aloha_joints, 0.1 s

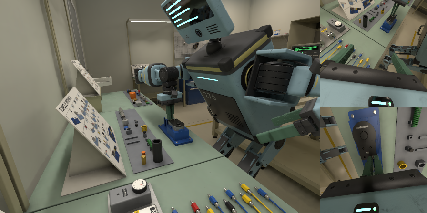R joints 120 22 -85 128 -89 95 10, 343 -50 87, 0 -1 -100, 100 9 0, 6. L joints 135 127 -89 128 140 -78 -64, 274 405 195, 34 -75 -58, -91 -41 0, 110. Torso joints 331. Base. Camera 631 651 368, -31 -91 -28, -94 34 -6
[2.350, 2.214, -1.547, 2.232, 2.446, -1.363, -1.120, 1.00, 2.095, 0.387, -1.481, 2.227, -1.549, 1.664, 0.180, 0.06, 0.331, 0.000, 0.000, 0.000]

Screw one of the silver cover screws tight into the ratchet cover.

[2.349, 2.213, -1.549, 2.231, 2.445, -1.362, -1.122, 1.00, 2.090, 0.385, -1.486, 2.229, -1.552, 1.659, 0.585, 0.00, 0.332, 0.000, 0.000, 0.000]
